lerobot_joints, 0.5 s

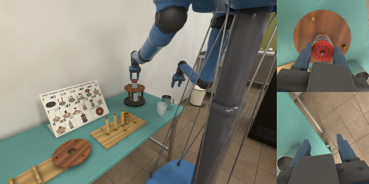R joints 26 -1 105 2 -89 -8, 448 -385 166, 25 -8 -97, -30 -95 0, 65. L joints -25 54 33 -1 -78 3, 677 -64 238, 13 -5 -99, -39 -92 0, 52. Torso joints 759. Base. Camera -312 683 662, 71 -57 -41, -62 -78 1
{"right_j1.pos": 25.9, "right_j2.pos": -1.1, "right_j3.pos": 105.4, "right_j4.pos": 2.0, "right_j5.pos": -89.2, "right_j6.pos": -8.3, "right_grip.pos": 69, "left_j1.pos": -25.3, "left_j2.pos": 53.5, "left_j3.pos": 32.8, "left_j4.pos": -0.5, "left_j5.pos": -78.3, "left_j6.pos": 2.6, "left_grip.pos": 56, "t1.pos": 758.7, "forward.pos": 0.0, "left.pos": 0.0, "turn_left.pos": 0.0}

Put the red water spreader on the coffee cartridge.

{"right_j1.pos": 25.9, "right_j2.pos": -1.2, "right_j3.pos": 105.5, "right_j4.pos": 2.0, "right_j5.pos": -89.3, "right_j6.pos": -8.3, "right_grip.pos": 69, "left_j1.pos": -25.3, "left_j2.pos": 53.3, "left_j3.pos": 33.2, "left_j4.pos": -0.5, "left_j5.pos": -78.5, "left_j6.pos": 2.6, "left_grip.pos": 77, "t1.pos": 758.6, "forward.pos": 0.0, "left.pos": 0.0, "turn_left.pos": 0.0}
